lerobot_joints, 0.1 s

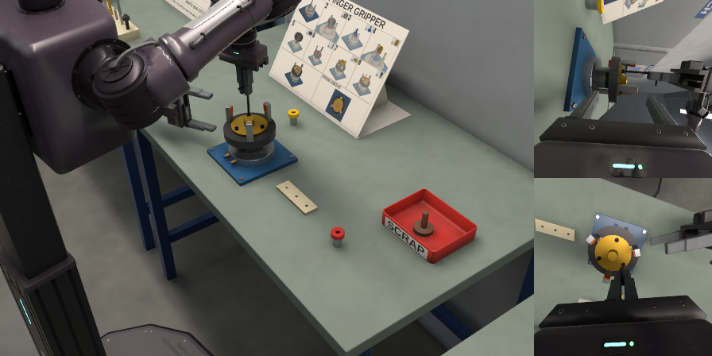R joints 111 11 -113 91 -71 21 -22, 482 -15 184, 0 0 -100, -19 98 0, 4. L joints 61 58 -124 102 40 31 -30, 425 69 107, 34 -94 0, 0 0 100, 86. Torso joints 823. Base. Camera -347 -1036 963, 51 59 -63, 73 -68 -4
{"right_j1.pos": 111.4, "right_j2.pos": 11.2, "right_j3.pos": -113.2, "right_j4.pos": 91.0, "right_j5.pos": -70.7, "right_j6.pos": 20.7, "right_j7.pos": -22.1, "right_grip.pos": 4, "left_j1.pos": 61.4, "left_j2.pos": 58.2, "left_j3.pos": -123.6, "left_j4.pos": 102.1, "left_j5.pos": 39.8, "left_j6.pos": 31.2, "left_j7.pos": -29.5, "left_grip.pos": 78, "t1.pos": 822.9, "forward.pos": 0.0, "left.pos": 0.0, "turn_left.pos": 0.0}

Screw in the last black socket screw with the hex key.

{"right_j1.pos": 110.9, "right_j2.pos": 11.0, "right_j3.pos": -112.6, "right_j4.pos": 90.5, "right_j5.pos": -71.3, "right_j6.pos": 20.4, "right_j7.pos": 5.3, "right_grip.pos": 0, "left_j1.pos": 61.5, "left_j2.pos": 58.2, "left_j3.pos": -123.6, "left_j4.pos": 102.1, "left_j5.pos": 39.8, "left_j6.pos": 31.2, "left_j7.pos": -29.5, "left_grip.pos": 78, "t1.pos": 822.4, "forward.pos": 0.0, "left.pos": 0.0, "turn_left.pos": 0.0}
